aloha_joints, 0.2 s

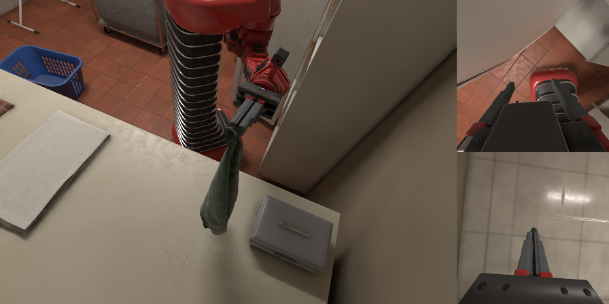R joints 113 36 1 6 -45 -9 -147, -314 -836 1454, -69 -64 35, -68 73 0, 2. L joints -5 4 -35 36 -89 -38 -50, 407 169 697, 0 0 -100, 0 -100 0, 80. Torso joints 566. Camera -451 -1032 1750, 29 45 -84, 92 -38 12
[-0.095, 0.077, -0.605, 0.625, -1.549, -0.666, -0.874, 1.00, 1.975, 0.629, 0.023, 0.107, -0.792, -0.165, -2.562, 0.03, 0.566]

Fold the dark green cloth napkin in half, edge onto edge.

[-0.095, 0.077, -0.605, 0.625, -1.549, -0.666, -0.874, 1.00, 1.976, 0.630, 0.023, 0.106, -0.791, -0.164, -2.563, 0.04, 0.567]
